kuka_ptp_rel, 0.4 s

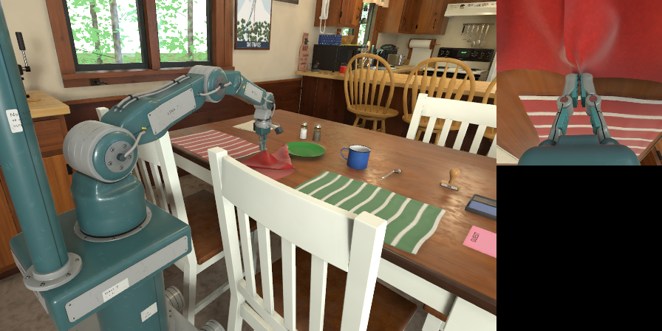R joints 82 67 45 -1 66 103, 113 -699 815, 0 -4 -100, 8 100 -4, 2. Base. Camera -585 248 1232, 58 -71 -39, -77 -64 3

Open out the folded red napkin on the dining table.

PTP_REL {A1 3.89, A2 -2.92, A3 -0.64, A4 -0.27, A5 -4.50, A6 -12.04}
GRIP(3.0)
